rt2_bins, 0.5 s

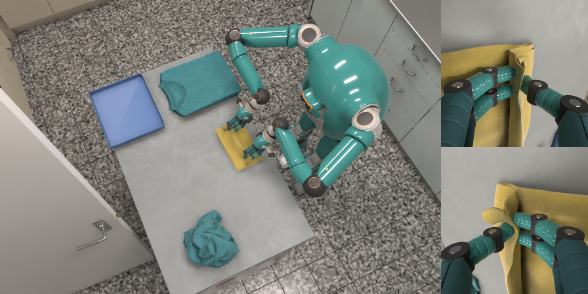R 500 -93 42, 64 2 -77, -77 -3 -64, 0, tips 0 -8 143, 12 6 145, -12 8 145. L 491 67 41, 64 3 -77, 77 3 64, 1, tips 0 11 144, 12 -7 144, -12 -7 144. Base. Camera 888 680 1794, -16 -37 -92, -91 41 -1

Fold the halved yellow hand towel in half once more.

0 120 128 124 129 121 128 255 128 128 128 128 128 128 128 128 128 121 128 125 127 119 128 255 128 128 128 128 128 128 128 128 128 128 128 128
